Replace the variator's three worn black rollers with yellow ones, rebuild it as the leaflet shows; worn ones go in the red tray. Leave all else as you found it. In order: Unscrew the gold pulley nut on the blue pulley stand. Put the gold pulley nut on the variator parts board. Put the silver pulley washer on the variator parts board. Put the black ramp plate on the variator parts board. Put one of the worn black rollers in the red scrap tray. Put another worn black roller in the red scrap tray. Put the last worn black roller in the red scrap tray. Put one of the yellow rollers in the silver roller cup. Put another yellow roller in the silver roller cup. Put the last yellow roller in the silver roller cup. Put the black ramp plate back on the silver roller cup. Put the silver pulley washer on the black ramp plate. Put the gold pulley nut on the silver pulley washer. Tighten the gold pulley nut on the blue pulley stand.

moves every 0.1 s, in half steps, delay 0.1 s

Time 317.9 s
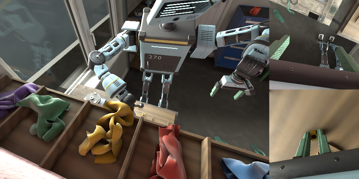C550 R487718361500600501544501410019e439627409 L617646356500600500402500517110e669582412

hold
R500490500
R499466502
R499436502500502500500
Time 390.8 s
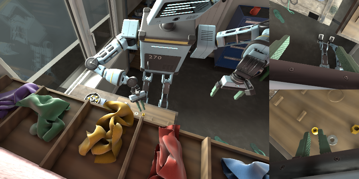C550 R510709373533571438411500454019e422656436 L617646356500600500402500517110e669582412

hold
R501508496500500500509
R503516492
R505524486
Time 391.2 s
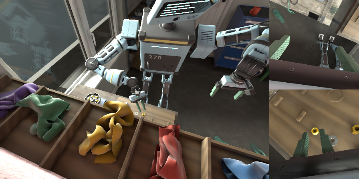C550 R510710372533571437411500454028e423657436 L617646356500600500402500517110e669582412

R505528484
R505526486
R505518491
R501510496
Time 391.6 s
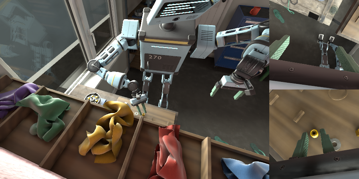C550 R512715369533571437411500454028e425660434 L617646356500600500402500517110e669582412

hold
hold
R500500500500500500486
hold
hold
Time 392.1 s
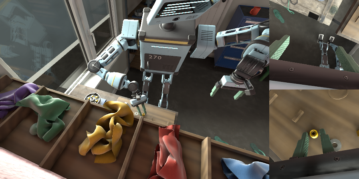C550 R512716369533571437411500454020e426661434 L617646356500600500402500517110e669582412

hold
R500496500
R500476500e496482492
R498456499499496504500
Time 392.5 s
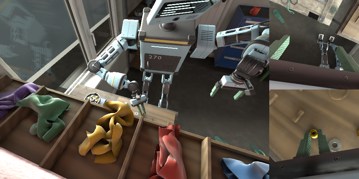C550 R512715369533571437411500454017e425661434 L617646356500600500402500517110e669582412

R495462494491482521500
R490480487483466538500
R484494482476448557500
R478498476468434574500e504444465
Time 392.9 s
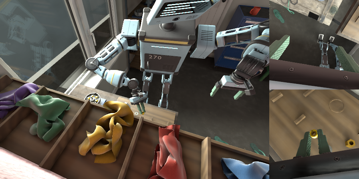C550 R510709367530571437424478439017e424654431 L617646356500600500402500517110e669582412

R476500472467428581500e511436460
R476498472471428584500e515434461
R477498474472428585500e519434462
R477500474475426584500e525432461
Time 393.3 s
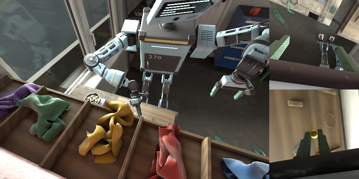C550 R505708361521572434491434425017e426641423 L617646356500600500402500517110e669582412

R475500473479426585500e531430461
R475498473481428586500e539428459
R477500474483428588500e549426460
R478498473484428586500e554432463
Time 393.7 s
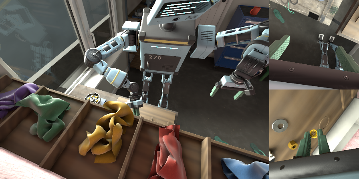C550 R499709356512572432569445454017e433626415 L617646356500600500402500517110e669582412

R478502473486432583500e536464477
R480510480491440574500e508506493
R485520486495462549500e496530499
R492530494499482524500e494540501
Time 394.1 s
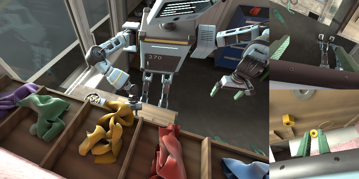C550 R495710351505571429600493500017e440618410 L617646356500600500402500517110e669582412

R498530499500494510500e492540504
R500524500e494534505
R500516500e495522504
Re496506502
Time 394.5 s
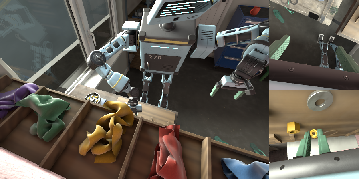C550 R494716350503571430600500504017e438626410 L617646356500600500402500517110e669582412

hold
hold
R500502500500500500511
hold
R500500500
